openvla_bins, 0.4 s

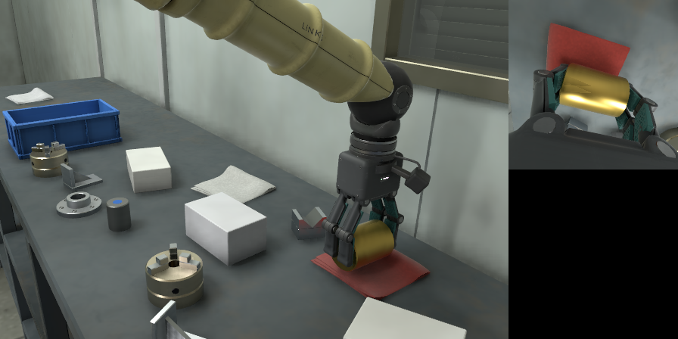R 162 113 720, -2 93 37, -83 19 -53, 80. Camera 1219, 1 -93 -37

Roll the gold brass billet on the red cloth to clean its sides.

142 147 110 128 133 130 159
